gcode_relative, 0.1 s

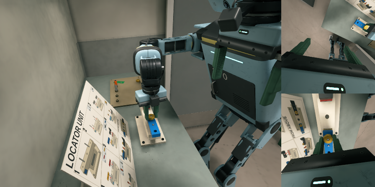R 510 13 982, 0 -1 -100, -100 3 0, 28. L 432 292 1239, 0 0 -100, 0 -100 0, 110. Base. Camera 721 501 1407, -28 -81 -51, -93 36 -5

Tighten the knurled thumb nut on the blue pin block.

T1 G91 G1 X0.0 Y0.0 Z0.0 A0.0 B0.0 C0.0 S38.4
